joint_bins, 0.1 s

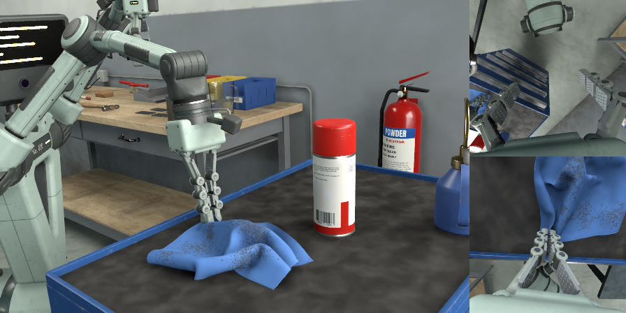R joints 139 -14 124 86 41 71 -1, 549 -443 24, 10 -14 -99, -79 -61 0, 2. L joints 142 8 -89 66 -42 115 -110, 406 -36 245, 0 0 -100, 0 100 0, 116. Torso joints 255. Camera 576 -1196 331, 3 96 -27, 100 -4 -6

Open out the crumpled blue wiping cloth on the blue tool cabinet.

128 128 128 128 128 128 128 9 128 128 128 128 128 128 128 255 128
